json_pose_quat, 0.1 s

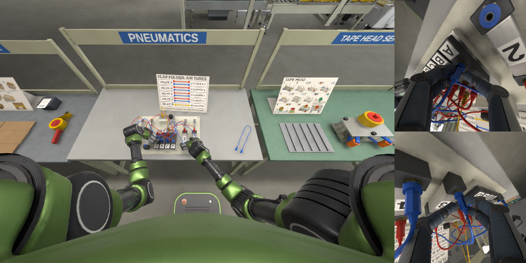R 490 94 79, 31 62 -72, -69 67 28, 14, tips 0 -16 144, 12 16 146, -12 15 146. L 529 302 74, 3 -47 -88, 76 59 -29, 13, tips 0 14 144, 12 -17 146, -12 -13 145. Base. Head 0 60. Camera 98 1 936, 50 0 -87, 0 -100 0
{"right": {"position": [0.490, 0.094, 0.079], "rotation": [0.271, -0.314, 0.873, 0.258], "gripper": 0.014, "thumb": [0.000, -0.016, 0.144], "index": [0.012, 0.016, 0.146], "middle": [-0.012, 0.015, 0.146]}, "left": {"position": [0.529, 0.302, 0.074], "rotation": [0.115, 0.399, 0.884, -0.216], "gripper": 0.013, "thumb": [0.000, 0.014, 0.144], "index": [0.012, -0.017, 0.146], "middle": [-0.012, -0.013, 0.145]}, "base": [0.000, 0.000, 0.000], "head": [0.002, 1.046]}

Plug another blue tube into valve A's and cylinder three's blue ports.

{"right": {"position": [0.491, 0.094, 0.076], "rotation": [0.270, -0.314, 0.873, 0.257], "gripper": 0.032, "thumb": [0.000, -0.027, 0.146], "index": [0.012, 0.023, 0.146], "middle": [-0.012, 0.024, 0.147]}, "left": {"position": [0.527, 0.300, 0.075], "rotation": [0.116, 0.400, 0.884, -0.214], "gripper": 0.030, "thumb": [0.000, 0.023, 0.145], "index": [0.012, -0.022, 0.146], "middle": [-0.012, -0.026, 0.147]}}
